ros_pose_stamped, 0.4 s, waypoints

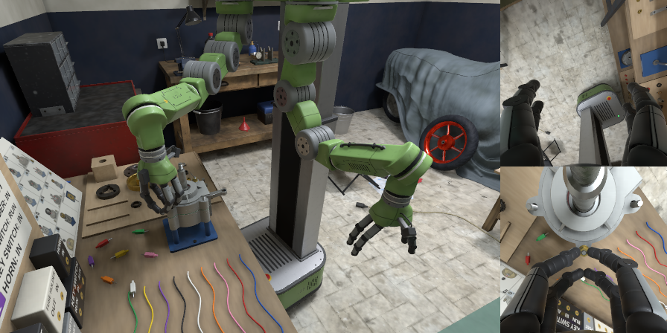R 558 210 162, -1 0 -100, -55 83 0, 9, tips 19 -11 147, 18 13 147, -18 7 145, -18 -7 145. L 114 573 70, 0 0 -100, 85 -53 0, 126, tips 18 74 147, 18 -74 147, -18 -74 147, -18 74 147. Base. Camera 693 832 645, -47 -71 -52, -83 55 -1
right_pose: {position: {x: 0.5584, y: 0.2104, z: 0.1621}, orientation: {x: 0.288, y: -0.958, z: 0.001, w: 0.004}}
right_gripper: {position: 0.0086}
right_thumb: {thumb_x: 0.0186, thumb_y: -0.0114, thumb_z: 0.1474}
right_index: {index_x: 0.0184, index_y: 0.0132, index_z: 0.1469}
right_middle: {middle_x: -0.0184, middle_y: 0.0067, middle_z: 0.1451}
right_ring: {ring_x: -0.0184, ring_y: -0.0067, ring_z: 0.1450}
left_pose: {position: {x: 0.1141, y: 0.5728, z: 0.0701}, orientation: {x: -0.873, y: -0.487, z: -0.002, w: 0.001}}
left_gripper: {position: 0.1261}
left_thumb: {thumb_x: 0.0184, thumb_y: 0.0740, thumb_z: 0.1466}
left_index: {index_x: 0.0184, index_y: -0.0741, index_z: 0.1465}
left_middle: {middle_x: -0.0184, middle_y: -0.0741, middle_z: 0.1465}
left_ring: {ring_x: -0.0184, ring_y: 0.0741, ring_z: 0.1465}
base: {forward: 0.0000, left: 0.0000, turn_left: 0.000}

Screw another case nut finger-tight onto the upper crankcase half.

right_pose: {position: {x: 0.5615, y: 0.1960, z: 0.1615}, orientation: {x: -0.137, y: -0.991, z: -0.001, w: 0.001}}
right_gripper: {position: 0.0000}
right_thumb: {thumb_x: 0.0185, thumb_y: -0.0041, thumb_z: 0.1442}
right_index: {index_x: 0.0184, index_y: 0.0041, index_z: 0.1436}
right_middle: {middle_x: -0.0184, middle_y: 0.0039, middle_z: 0.1440}
right_ring: {ring_x: -0.0184, ring_y: -0.0045, ring_z: 0.1441}
left_pose: {position: {x: 0.1142, y: 0.5728, z: 0.0700}, orientation: {x: -0.873, y: -0.487, z: -0.001, w: 0.000}}
